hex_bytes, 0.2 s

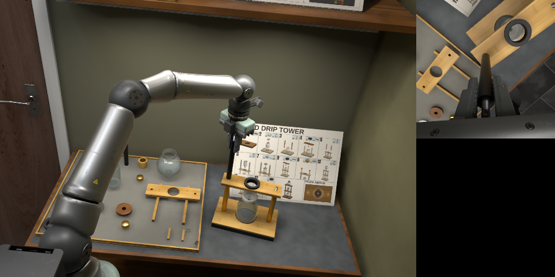R 152 801 1069, 0 100 0, 69 0 -73, 17. Base. Camera 1910, 5 59 81, 100 -8 0

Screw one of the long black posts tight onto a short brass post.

7FF8068018017FE8ACFF5800800800
